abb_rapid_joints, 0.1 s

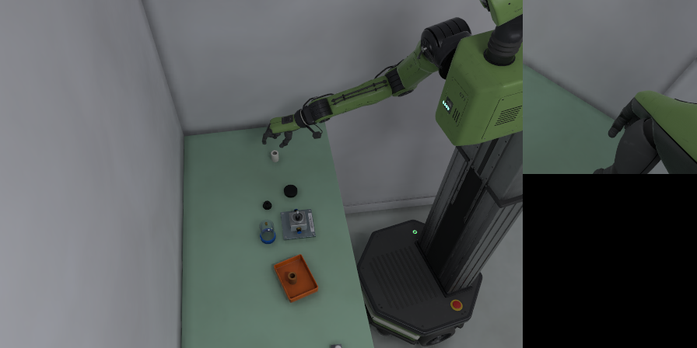R joints -7 30 95 -36 37, 507 -379 137, 32 -11 -94, 89 -29 34, 30, tips 15 15 125, 15 78 126, 7 43 74, -10 40 66. Torso joints 854. Camera 776 694 1478, -11 -58 -81, -95 29 -7
MoveAbsJ [-7.0,30.3,95.5,-36.5,36.7], vmax, fine, tool0;
g_MoveTo 30.1;
Set_thumb [14.6,15.4,124.5];
Set_index [14.8,78.0,125.9];
Set_middle [6.6,43.0,74.1];
Set_ring [-9.7,40.0,65.7];
Set_torso [853.8];

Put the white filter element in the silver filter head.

MoveAbsJ [-7.1,30.3,93.2,-34.1,36.7], vmax, fine, tool0;
g_MoveTo 35.3;
Set_thumb [14.6,10.4,124.5];
Set_index [14.8,83.0,125.9];
Set_middle [6.6,43.0,74.2];
Set_ring [-9.8,40.5,65.1];
